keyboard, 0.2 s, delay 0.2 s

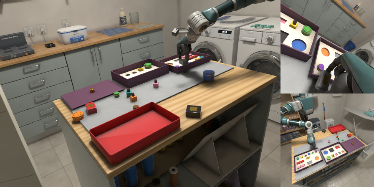R 183 365 1052, 0 100 1, -34 -1 94, 27, tips 15 18 124, 15 74 125, 6 45 62, -10 42 56, -22 42 51. Base. Camera 449, -5 45 89, 99 10 0

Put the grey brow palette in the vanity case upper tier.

> a1 r1 w20 e8 x15
